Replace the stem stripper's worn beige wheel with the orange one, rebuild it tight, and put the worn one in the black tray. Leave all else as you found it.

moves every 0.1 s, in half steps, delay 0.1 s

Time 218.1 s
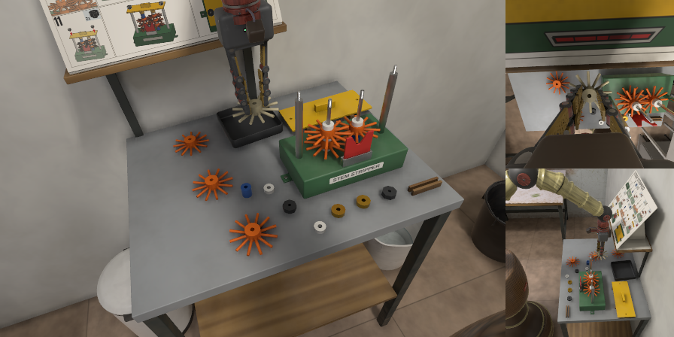C545 R491591386501600500595499531029e533461309

R485606501
R494608500
R498608501
R501594502
R502574499
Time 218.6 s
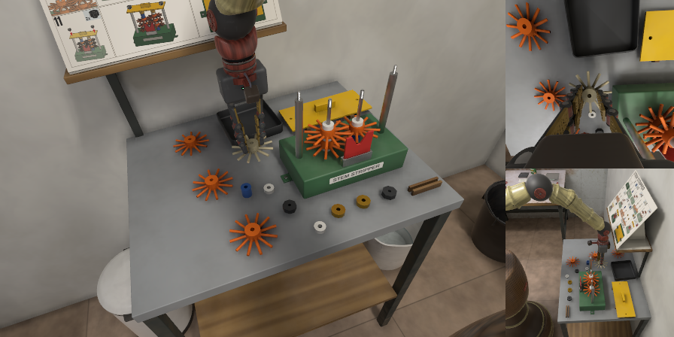C545 R487619387501600499595499531029e525477318

R502548499
R505532496
R506514498
R504502499
hold
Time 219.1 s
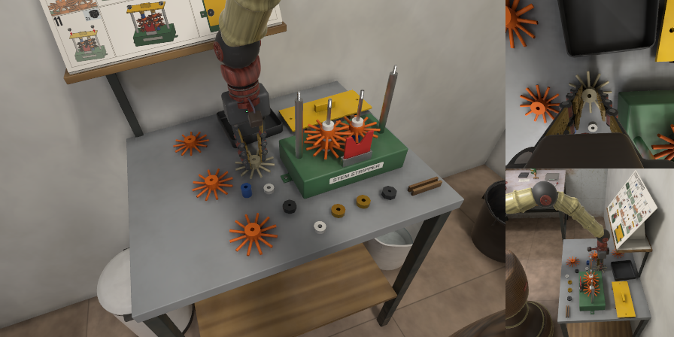C545 R487629387500600500595500531029e523485322

hold
R502496499500500500518
hold
hold
hold
hold
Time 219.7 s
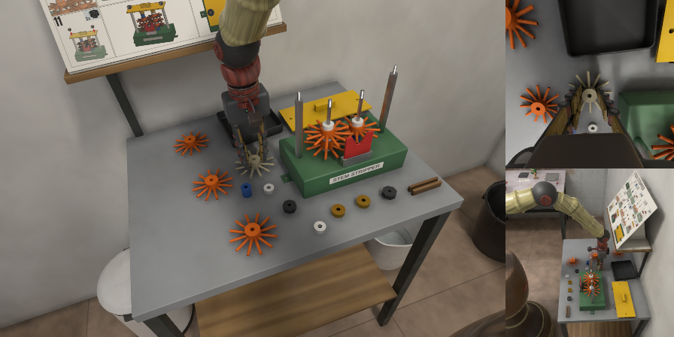C545 R487630387501600500595499531037e523485322

hold
hold
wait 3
R501472497503500501500
R496450500508500504500
R478436508515500505500
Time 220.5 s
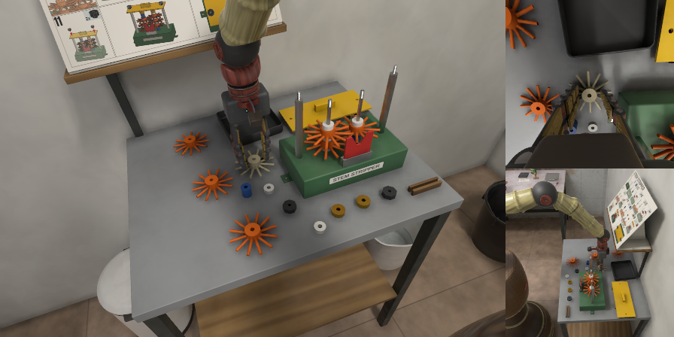C545 R487628387501600500595499531047e524484321

R455446517520500507500
R426462530526500507500
R407482537531500510500
R396494541532500511500
R397500543532500511500
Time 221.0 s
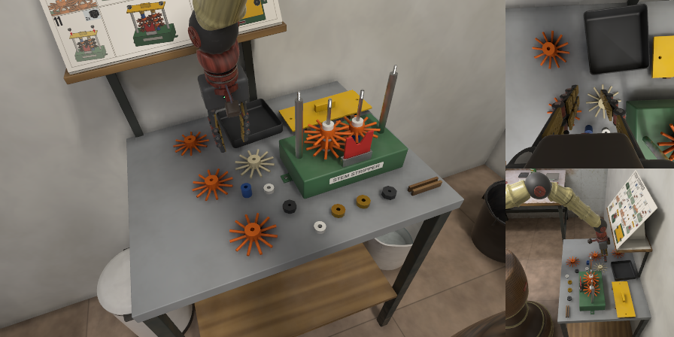C545 R473617393495598520595499531047e520478314

R400506542532500511500
R405510538532500511500
R421510528528500511500
R441506518522500509500e468548495
R471502507
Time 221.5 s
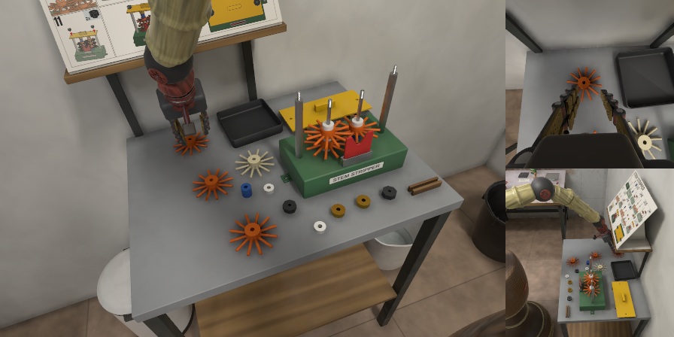C545 R447620403487589544595499530047e509489312

hold
R503494501
hold
R503500501
R505516513
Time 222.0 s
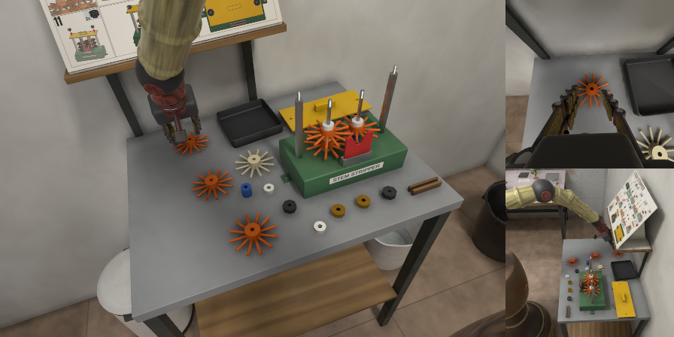C545 R443620405485586549595500530047e507491311

R506532528
R503538531
R498528524
R497510510
R502498499
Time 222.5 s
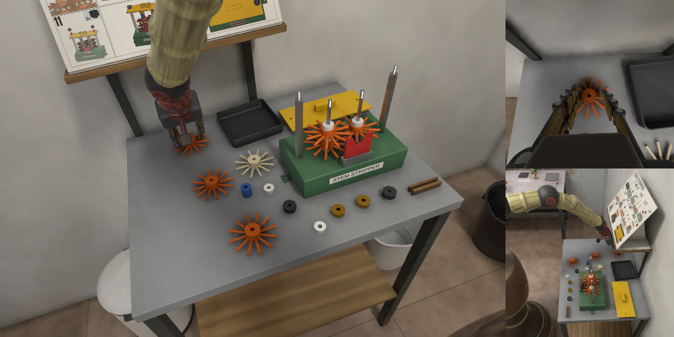C545 R443628411485586549595499530047e505499315

hold
hold
hold
hold
R502496499502500499473
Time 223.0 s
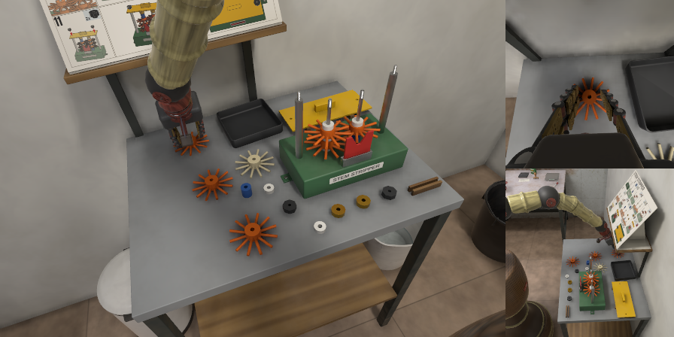C545 R443628411485586549595500530047e505499316

hold
hold
hold
hold
hold
